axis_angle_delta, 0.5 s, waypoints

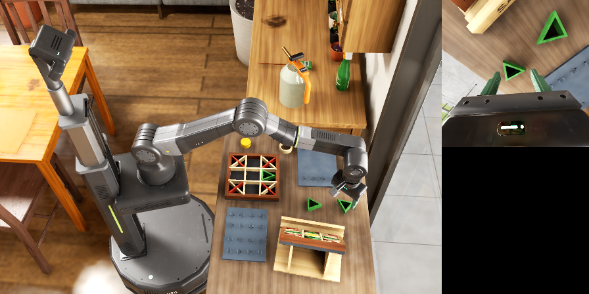R 719 -320 867, -1 1 -100, -57 82 1, 66. Base. Camera 206 -1106 2343, 7 60 -79, 98 -18 -6

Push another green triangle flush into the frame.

position: 0.2 0.1 -1.9; rotation: -0.39 -0.62 0.68 0.1
base: 0.0 0.0 0.0
